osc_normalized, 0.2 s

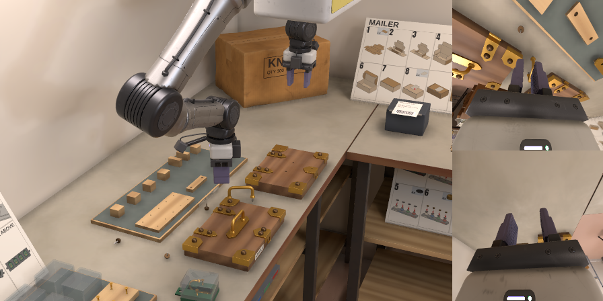R 184 -400 949, 0 1 -100, -100 -9 0, 43. L 154 180 886, 1 -2 -100, 48 -88 2, 17. Base. Camera -539 1464 1648, 42 -80 -43, -89 -46 -1

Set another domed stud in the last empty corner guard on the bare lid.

[0.000, 0.000, 0.000, 0.000, 0.000, 0.000, 0.09, 0.096, 0.144, -0.047, -0.002, 0.001, 0.069, 0.63, 0.000, 0.000, 0.000]
